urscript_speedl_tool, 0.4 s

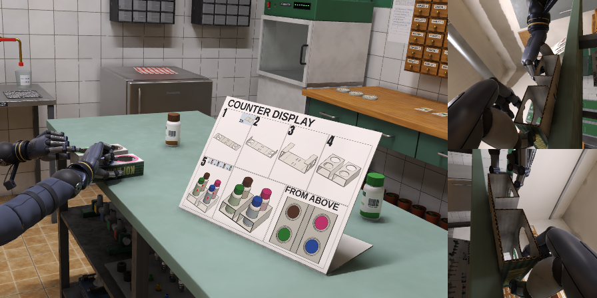R -267 473 1360, 67 33 66, -42 -57 71, 20, tips 15 23 124, 15 71 125, 6 43 74, -10 40 66, -21 39 59. L -405 475 1455, 95 13 29, -31 61 73, 22, tips 14 -21 125, 14 -72 126, 7 -44 73, -10 -40 65, -21 -39 58. Base. Camera 510, 2 29 96, 100 -6 0

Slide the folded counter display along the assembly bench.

speedl(in_tool([0.000, 0.000, 0.000, 0.00, 0.00, 0.00]), a=5) # right
rq_move(213) # right
set_thumb([0.000, 0.000, 0.000]) # right
set_index([0.000, 0.000, 0.000]) # right
set_middle([0.000, 0.000, 0.000]) # right
set_ring([0.000, 0.000, 0.000]) # right
set_little([0.000, 0.000, 0.000]) # right
speedl(in_tool([-0.009, -0.010, -0.001, 0.00, 0.00, 0.00]), a=5) # left
rq_move(200) # left
set_thumb([-0.002, 0.003, 0.001]) # left
set_index([0.000, 0.000, 0.000]) # left
set_middle([0.000, 0.000, 0.000]) # left
set_ring([0.000, 0.000, 0.000]) # left
set_little([0.000, 0.000, 0.000]) # left
set_base([0.000, 0.000, 0.000])
